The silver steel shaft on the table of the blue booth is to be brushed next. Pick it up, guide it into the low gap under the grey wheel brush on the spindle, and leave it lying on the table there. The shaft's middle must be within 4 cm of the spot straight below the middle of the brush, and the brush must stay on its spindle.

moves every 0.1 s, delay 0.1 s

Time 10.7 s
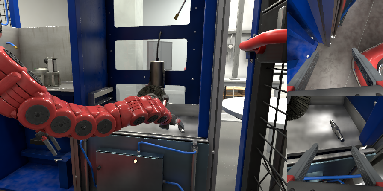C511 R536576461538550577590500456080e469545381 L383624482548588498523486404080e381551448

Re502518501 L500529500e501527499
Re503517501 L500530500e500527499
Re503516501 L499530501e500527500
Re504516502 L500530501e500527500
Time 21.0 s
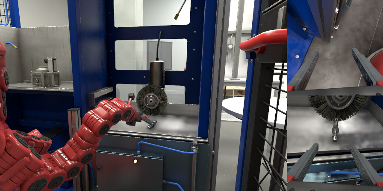C511 R499575470534549581592500462080e446577397 L383670482548588498523486404080e381597448

hold
hold
hold
hold
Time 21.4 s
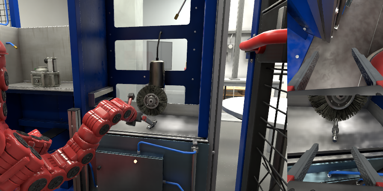C511 R499575470534549581592500462080e446577397 L383670482548588498523486404080e381597448

done
